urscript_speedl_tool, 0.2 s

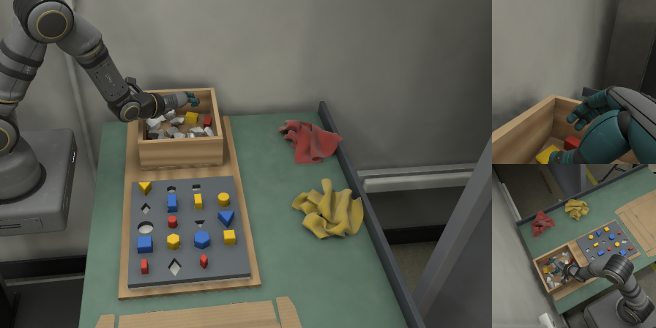R -138 793 1106, 13 71 69, 95 -29 11, 38, tips 13 14 105, 18 65 106, 3 65 105. Base. Camera 897, 3 67 74, 100 -5 0

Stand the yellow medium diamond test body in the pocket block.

speedl(in_tool([-0.016, 0.005, 0.044, -0.12, -0.35, 0.50]), a=5)
rq_move(129)
set_thumb([0.000, 0.000, 0.000])
set_index([0.000, 0.000, 0.000])
set_middle([0.000, 0.000, 0.000])
set_base([0.000, 0.000, 0.00])
